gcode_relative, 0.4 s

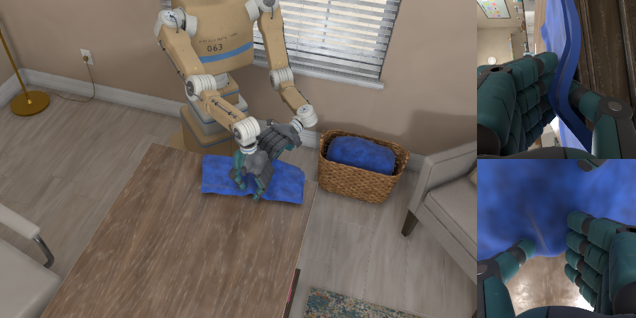R 781 -206 817, 16 4 -99, 70 70 14, 44, tips 0 -44 180, 43 25 183, 14 25 183, -14 25 183, -43 25 183. L 674 -106 824, 27 -93 -24, -7 24 -97, 3, tips 0 20 181, 43 -9 184, 14 -9 184, -14 -9 184, -43 -9 184. Camera 1728 -751 2145, -61 31 -73, 45 89 0

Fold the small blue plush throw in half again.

T1 G91 G1 X-0.4 Y-0.1 Z-0.7 A0.8 B0.0 C0.0 S20.4
T1 M100 (thumb) 0.0 2.1 -0.2
T1 M100 (index) 0.0 -5.8 0.0
T1 M100 (middle) 0.0 -5.8 0.0
T1 M100 (ring) 0.0 -5.8 0.0
T1 M100 (little) 0.0 -5.8 0.0
T2 G91 G1 X-0.4 Y-0.2 Z4.2 A0.0 B0.0 C0.0 S0.0
